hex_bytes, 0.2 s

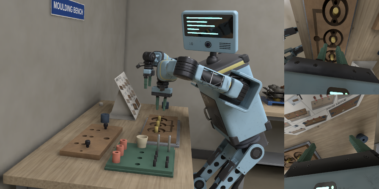R 60 348 2102, 1 100 -1, 25 0 97, 110. L 130 400 1658, -1 100 0, -95 -1 30, 28. Base. Camera 519, 1 19 98, 100 -6 0

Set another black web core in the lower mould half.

800800800800800800000A58770806800800800BDB800800800
